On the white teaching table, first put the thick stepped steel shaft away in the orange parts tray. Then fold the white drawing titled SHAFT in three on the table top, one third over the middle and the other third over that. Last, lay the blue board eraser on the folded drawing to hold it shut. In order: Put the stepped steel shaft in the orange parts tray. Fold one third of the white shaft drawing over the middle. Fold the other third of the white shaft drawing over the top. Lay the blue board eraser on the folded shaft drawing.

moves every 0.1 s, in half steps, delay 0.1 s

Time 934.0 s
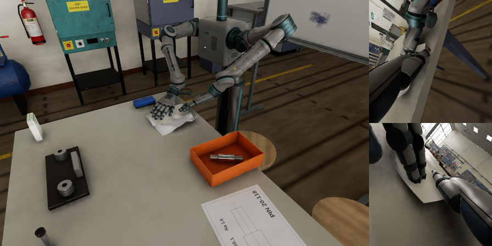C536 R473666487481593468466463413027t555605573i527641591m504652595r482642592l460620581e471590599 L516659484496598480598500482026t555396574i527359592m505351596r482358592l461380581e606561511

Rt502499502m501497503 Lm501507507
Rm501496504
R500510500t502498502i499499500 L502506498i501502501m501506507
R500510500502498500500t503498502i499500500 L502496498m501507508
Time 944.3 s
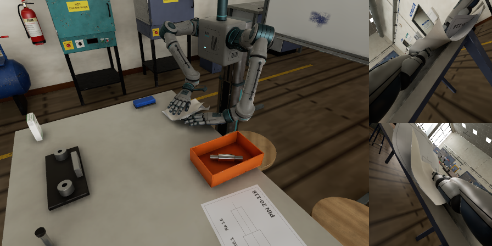C536 R493666499480592467467462413025t550605574i527641592m504650597r482642592l460621580e472584599 L518664461460591504590541487026t555396574i527359591m504350597r482358592l461380581e581568503

R498514500502500502500i500498502 L498500500
Rm501497504 L498494506500498500500
R498512500504502500500i500497502 L497488512502494500500
Ri500497503 L495486516502492498500
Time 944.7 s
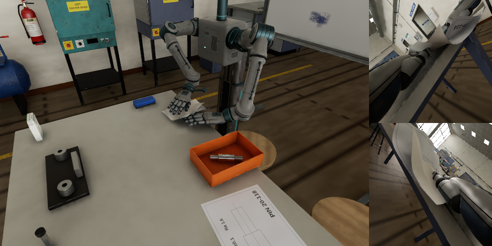C536 R493667498479592466468461414025t550605574i527641592m504650597r482642592l460621580e472585599 L517664461459591504590541487026t555396574i527359591m504350597r482358592l461380581e581567503

Rm501498503 L493486516500492498500
Ri500497503m501497503 L493488518500494498500
L493490518500496498500
Rm501498502 L493490518
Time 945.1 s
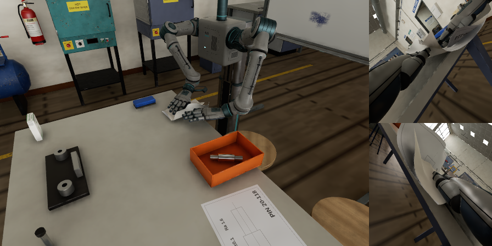C536 R493667498479591466467460414025t550605573i527640592m504650597r482642592l460621580e472585598 L516660465460592502591540493027t555396574i527359591m504350597r482358592l461380581e583561506

Ri499496505m501497502 L491492518498498498500
Ri499497504 L494496510
Rt500499502i499497505
Rm500497503
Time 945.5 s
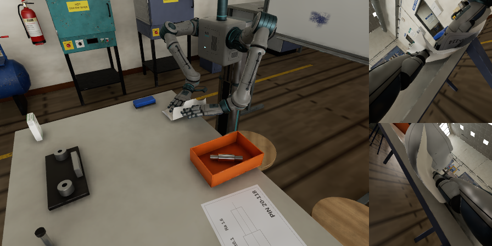C536 R493667498479592466467460414024t551605573i527640592m505649597r482642592l460621580e472585598 L515659469461592500592539494026t555396574i527359591m504350597r482358592l461380581e583558508

Rm500496505
hold
Ri500496504m500497504 L500502502
Rt499499502m500498503 L508502508500496502500
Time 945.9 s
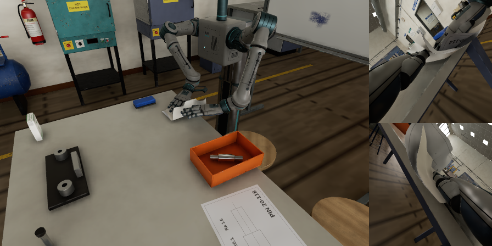C536 R493667498479591466467460414024t550605574i526640592m504649598r482642592l460621580e472585598 L515659469461592500592539494026t555396574i527359591m504350597r482358592l461380581e583558508

Ri500497503m500499502 L513502513500494502500
Ri500496504 L513502515500492502500
L511502517498494502500e512490507
Rt498499502i501497504 L511504519498494500500
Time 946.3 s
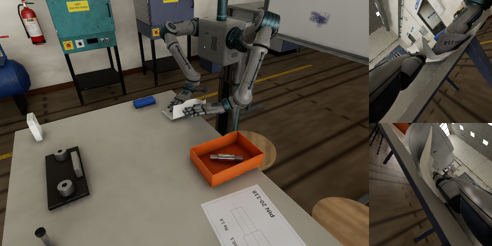C536 R493667498479591466467460414025t550605574i526640592m504649598r482642592l460621580e472585598 L517659471460592498592540498026t554396574i527359591m504350597r482358592l461380581e587556509

R498512500506500500500i501497504 L511504519498496500500t504501500
L509504520496498500500t505501500
Rt499499503 L505504518t507502500
R496512500i501496504l500499501 L501504510498500500500t509503500
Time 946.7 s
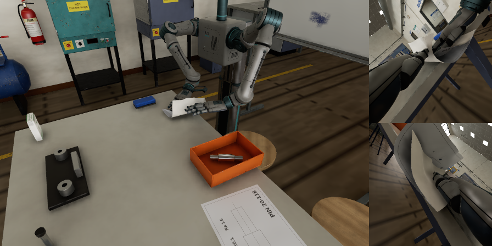C536 R493666498479591465468460414025t549605574i526640592m505650597r482642592l460621580e472585599 L520659475460591495592540501024t550394574i527359591m504350597r482358592l461380581e589554510

Lt507503500
Rm499498502l500498502 Lt508503500
Lt510504500
Lt513505500
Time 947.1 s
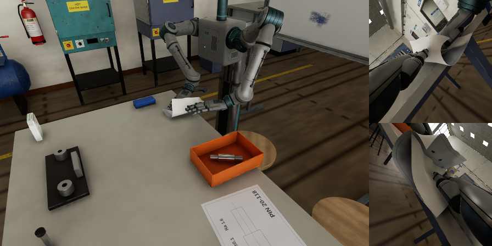C536 R493666498479591465468460414024t549606574i527640592m505649597r482642592l460620581e472585599 L520659476460591494591540501024t549394574i526359591m504350597r482358592l461380581e590554511

Lt514505500
Rt500498503m498499501 Lt514506500
Rl501499501 L496502498t514506500
L490502494498504500500
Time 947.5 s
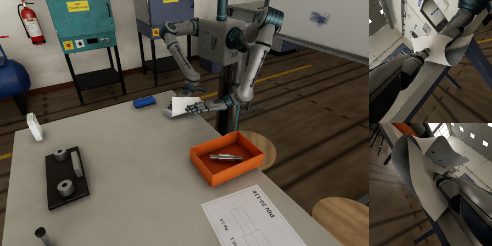C536 R493666498479591465468459414025t549605574i527640592m505650597r482642592l460620581e472585599 L520659476460591495591540502026t555396574i527359591m504350597r482358592l461380581e590554511

Rt501498502l501500500 L487504489498506498500t511506500
Ri499497505 L485504487498506498500t510505500
L483504487
L483504487498504500500t503502501
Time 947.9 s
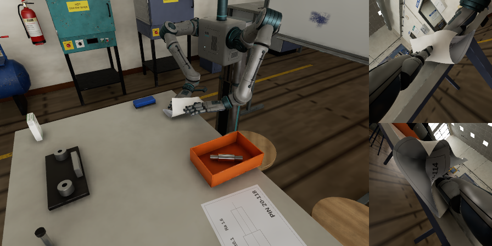C536 R493666498479591465468460414025t549605574i528640592m504649597r482642592l461620581e472585599 L518659475460592496592540499029t564399573i527359591m504350597r482358592l461380581e588555510

L488504491t498500502
L492502494498502498500t495499502
Lt494498502
Rm501500500 Lt494498502
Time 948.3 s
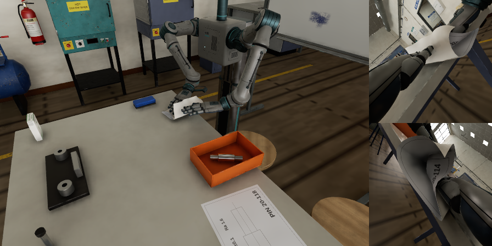C536 R493666498479591465468460414025t549605574i527640592m503649598r482642592l461620581e472585599 L516659473460592496592540497029t562399574i527359591m504350597r482358592l461380581e586556509

Ri499497504 Lt494498501
Rm501501500l500500501 L500502498500500500500
Ri499497503
Rt502499501i499497503 L498502498t499499499
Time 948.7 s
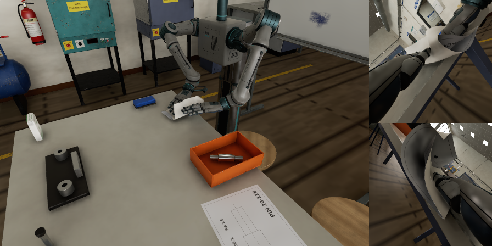C536 R493666498478591465468460414025t549605574i527640592m504650597r482642592l461620581e472585598 L516659473460592496592539497027t556397575i527359591m504350597r482358592l461380581e586555509

Ri499497503
R494512498m500501499l499501499 L494504498
R488512495i499497503 L488504497
R486512495i499496503 L482506497
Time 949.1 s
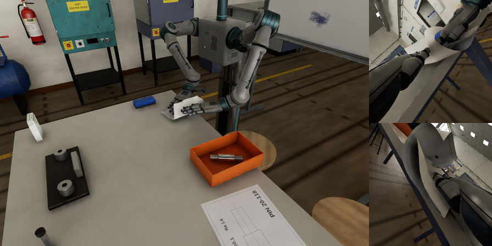C536 R493667498478591466468460414025t549605574i527641591m504650597r482642592l460621581e472585598 L515659473460592496592539497026t555396574i527359591m504350597r482358592l461380581e586556509

R484512495i499496504 L480506499
R484512493 L482508497
R484512493i499495505 L482508497t501501501
R484512493i499495506 L484510495
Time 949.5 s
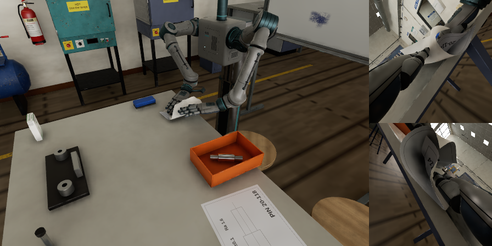C536 R490667497479592466468460414025t549605573i526640591m504651596r482642592l460621580e472585599 L511660473460592496592540497025t554395573i527359591m504350597r482358592l461380581e584557508

R484512493i500496505 L484510495
R488512493 L488510495
Rt501499503i500495506 Lt503502502i501501500
Lm501500501
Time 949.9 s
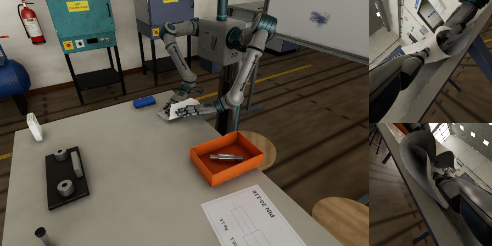C536 R488667495479591466468460414025t549605574i526640591m504651596r482642592l460621580e472586599 L508661473460592496592540497025t554395573i526359591m504350596r482358592l461380581e583559507

Li501502501
R496512500t501498502 Lt503502502
L498504498t504502502i500501502
Li500500501m500500499
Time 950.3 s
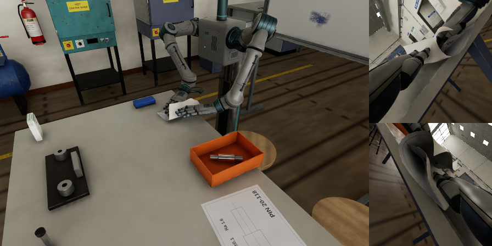C536 R488667495479591465468460414025t549606574i526640592m504651596r482642592l460621580e472586599 L508661472460592496592540497025t555396575i527361592m504350597r482358592l461380581e583559507

Lt504503501i499499500
L500506502500498498500t503502501m500499499
Ri500496506 L498506506500496498500
L496506508500496496500
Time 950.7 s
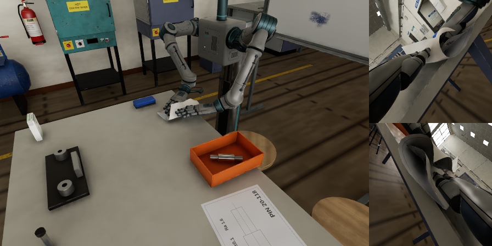C536 R488666495479591465468460414025t549605574i527640592m504651596r482642592l460621580e472586599 L508662473460592496592540498027t555396575i527359592m504349596r482358592l461380581e583559507

L496506508500496496500
Ri500496505 L496506510500494498500e496492504
Ri500495505 L496506510500494498500t504502500e498494504
L496504508500496496500
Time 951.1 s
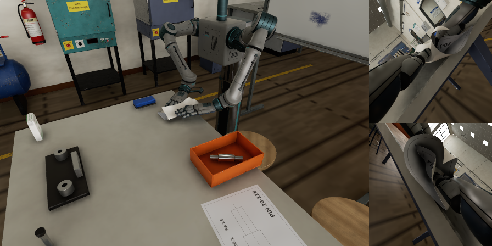C536 R488666495479591465468460414025t549605574i527640592m504651596r482642592l460621580e471586599 L508662475462592495592539503027t555396575i526359592m504349596r482358592l461380581e583558508

Ri500496504 L496504508500496496500
Ri500495505 L496504506500496498500i501501500
hold
L498504498
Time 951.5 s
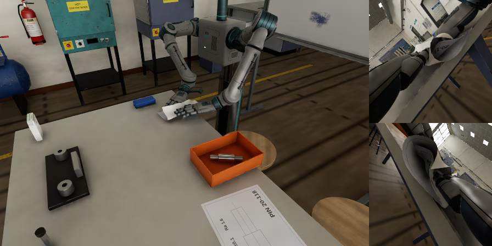C536 R487666496479591465468460414025t550605574i527640592m504651596r482642592l460621580e471586599 L507662477463593495593537506027t555397574i527360592m504349596r482358592l461380581e583557508

Lt503501500
Li500500501
Lm500504505r500501501
Rt501498503 Lm500509510
hold
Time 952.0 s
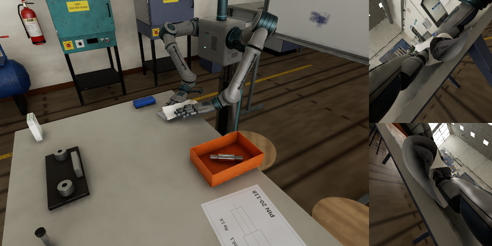C536 R487666495479591465468460414025t550605574i527640592m504651596r482642592l460621580e471586599 L507662477463593495593537506026t556396574i527360592m504350596r482358592l461380581e583557508

Li500500499
Rt500498503i499496506 Lm501507506
Lm501507506
Lm501507506
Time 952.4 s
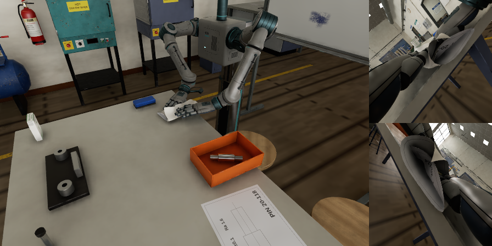C536 R487667495479591465468460414026t550605574i527640592m504651596r482642592l460621580e471586599 L507662477463593495592538506024t556397574i527360592m503355603r482359593l461380581e583557508

Lm501509507
Ri500497504 Lm501509507
Ri500497503 Lm501509507
hold
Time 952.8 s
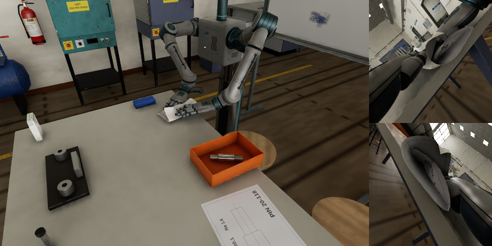C536 R487666495479591465468460414026t549605575i527640593m504651596r482642592l460621580e472586599 L507662477462592494592538506022t556397574i527360592m503358605r482359593l461380581e584557508

Rt501499502i500498503
hold
Rt501499501i500498502
R496508500
R496504502i500498502 L498508498
R494500504 L498510498
R494498506i500498501 L498510498
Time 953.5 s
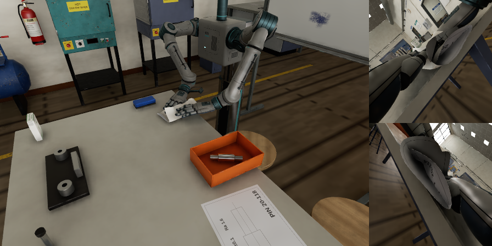C536 R487666496479592466468461414026t549605574i527640593m504651596r482642592l460621580e471585599 L507662476462592494592538506022t557397574i527360592m503359606r482359593l461380581e584557508

R490498509t501500501i499498501 L498510498
R487500513t501500500i499499500 L498512500
R485500515i498498500 L498514500
R485500515 L498512500
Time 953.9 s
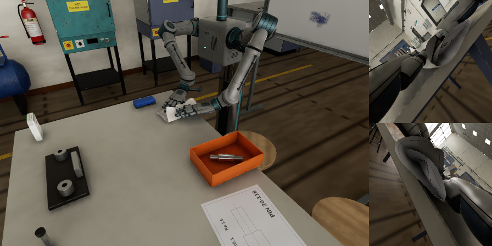C536 R486665498478592468468462413026t551604575i528639593m504651596r482642592l460621580e470583601 L506663476462592494592538505022t558397574i527360592m505360606r482359593l461380581e583558507

R485502515i498498501 L500510500
R487502513t499501500i498499502 L500510498
Rt498501500 L500510498
Ri499499503
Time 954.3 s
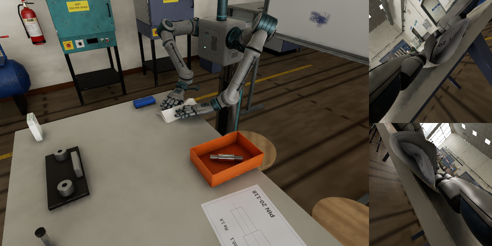C536 R483665501478592468468462413026t552604574i526639592m504651596r482642592l460621580e468582603 L506664477462592494592538505022t558397573i527360592m505360606r482359593l461380581e583559507

R498504498
Re496510502
hold
Ri501499501
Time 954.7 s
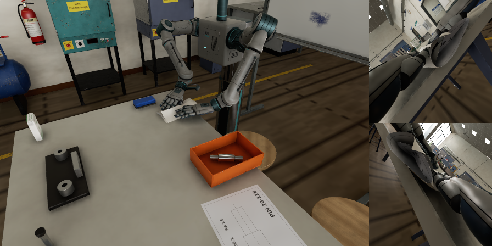C536 R483665501478592467468462413025t552605574i525639593m504651596r482642592l460621580e467583604 L506664477462592494592539505022t558397574i527360592m505360606r482359593l461380581e583559507

R498502500
R489500511
R481496523
R479490527i501500500
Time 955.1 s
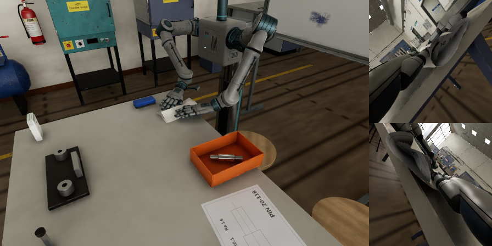C536 R482665502478592468468462413025t552605574i526639593m504651596r482642592l460621580e466582605 L506664477462592494592539505022t558397574i527360592m505360606r482359593l461380581e583559507

R483482523t499500500
R494468508t501500500i500501499 L502508498
R504458490t503500500i500501499
R519476473t503499500
